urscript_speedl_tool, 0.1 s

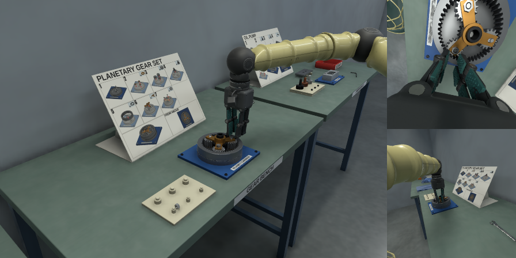R 145 448 902, 0 100 0, -74 0 67, 21. Base. Camera 530, 0 44 90, 100 0 0

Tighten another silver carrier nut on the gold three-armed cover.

speedl(in_tool([0.017, 0.046, -0.001, 0.01, 0.00, -1.88]), a=5)
rq_move(207)
set_base([0.000, 0.000, 0.00])
